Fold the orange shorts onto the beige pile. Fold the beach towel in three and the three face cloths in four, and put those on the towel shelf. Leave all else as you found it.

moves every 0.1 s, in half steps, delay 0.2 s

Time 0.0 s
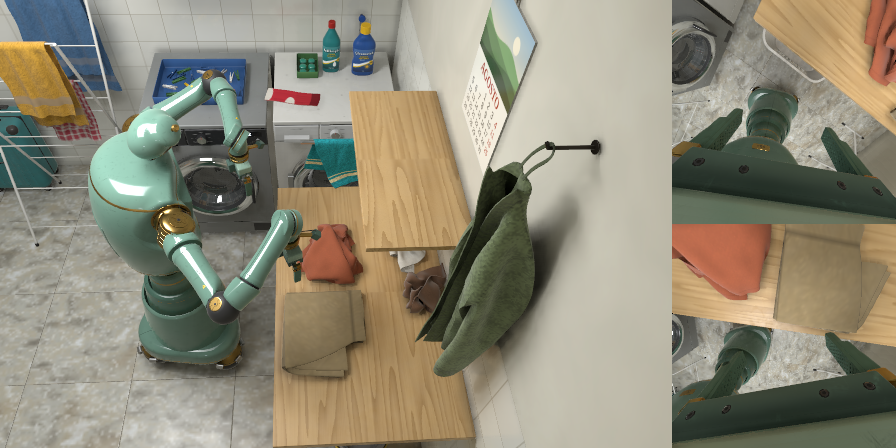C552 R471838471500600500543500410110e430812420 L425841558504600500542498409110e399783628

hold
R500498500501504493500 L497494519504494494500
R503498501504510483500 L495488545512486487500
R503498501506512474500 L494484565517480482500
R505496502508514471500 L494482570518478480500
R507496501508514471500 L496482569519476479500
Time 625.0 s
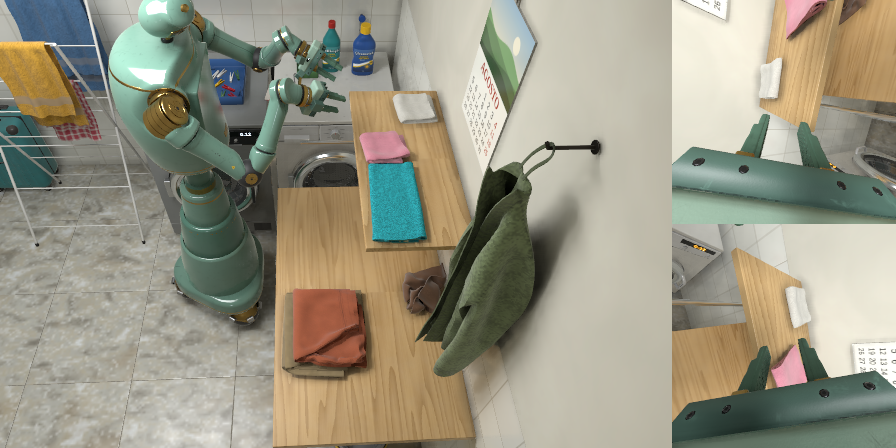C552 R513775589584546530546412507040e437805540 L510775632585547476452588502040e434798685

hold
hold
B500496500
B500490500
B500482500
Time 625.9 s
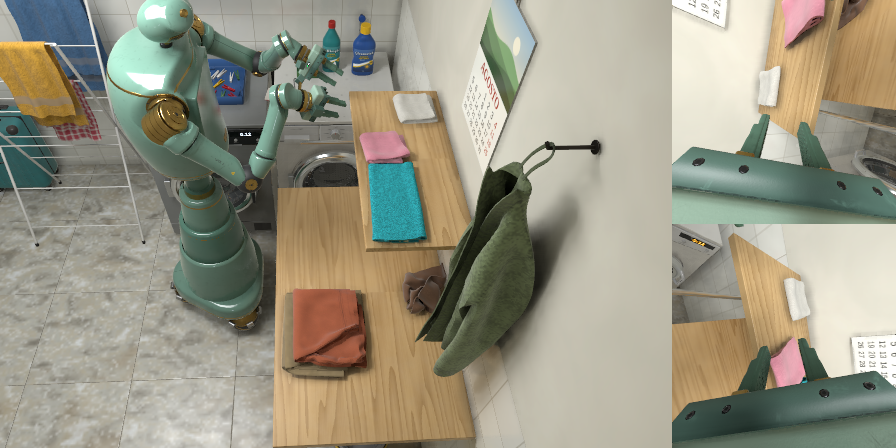C552 R513775581584546530546412507040e437805533 L510775624585547475452588502040e434798678

B498452500
B498448500
B498447501
B499445501
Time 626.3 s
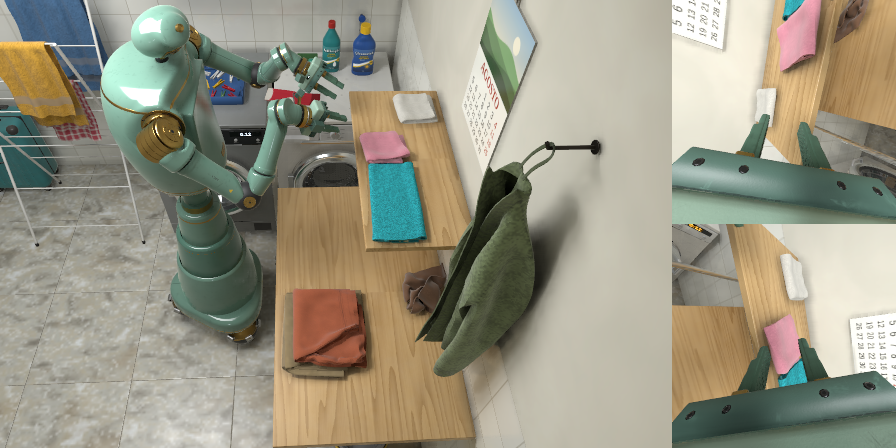C552 R514775562584546530546412507040e437805515 L511775605585547476452587502040e434798660

B499444500
B498447500
B498448500
B499452501
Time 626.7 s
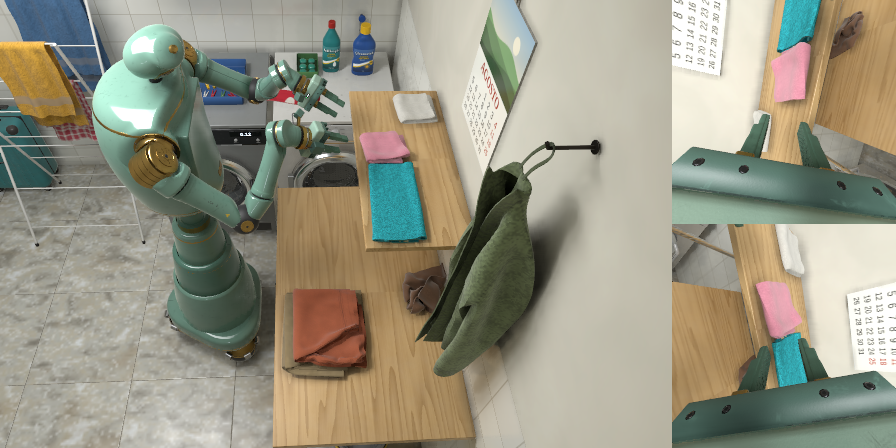C552 R514775539584546530546412507040e438805492 L511775581585547476452587502040e435798637

B499456501
B499462500
B499468500
B499474500
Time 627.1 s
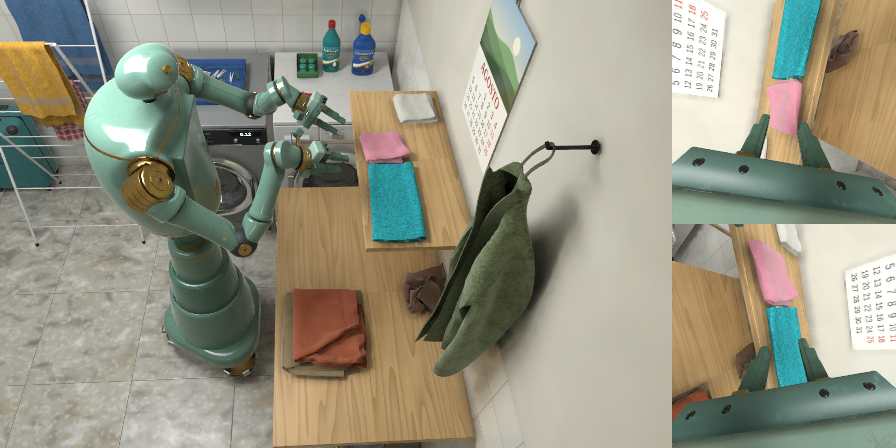C552 R514775519583546530546412507040e438805471 L511775561585547476452588502040e435798616

B499482500
B500489500
hold
hold
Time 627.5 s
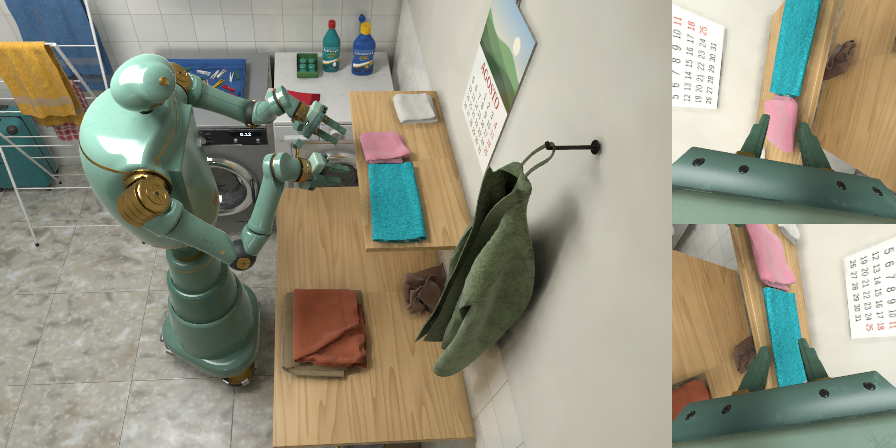C552 R514775509583546530546412507040e438805460 L511775551585547476452588502040e435798605

hold
hold
hold
hold
